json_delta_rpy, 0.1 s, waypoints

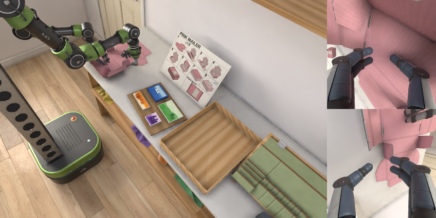R 583 -177 117, 1 47 -88, 1 88 47, 35, tips 0 -27 145, 12 26 146, -12 25 147. L 478 -12 34, 21 -62 -76, -24 72 -65, 35, tips 0 26 145, 12 -26 146, -12 -25 147. Base. Camera 9 -1153 1089, 40 45 -80, 77 -63 4

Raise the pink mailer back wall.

{"right": {"position": {"x": 5.2, "y": 44.4, "z": -12.1}, "rotation": {"roll": -15.3, "pitch": -2.1, "yaw": -0.5}, "thumb": {"thumb_x": 0.0, "thumb_y": -0.7, "thumb_z": 0.0}, "index": {"index_x": 0.0, "index_y": -0.1, "index_z": -0.2}, "middle": {"middle_x": 0.0, "middle_y": 0.2, "middle_z": -0.9}}, "left": {"position": {"x": -1.7, "y": 1.1, "z": -10.0}, "rotation": {"roll": -0.1, "pitch": 0.3, "yaw": 0.8}, "grip": 0.50, "thumb": {"thumb_x": 0.0, "thumb_y": 29.2, "thumb_z": 2.1}, "index": {"index_x": 0.0, "index_y": 0.1, "index_z": 0.1}, "middle": {"middle_x": 0.0, "middle_y": -0.7, "middle_z": 0.0}}, "base": {"forward": 0.7, "left": 0.4, "turn_left": 0.0}}
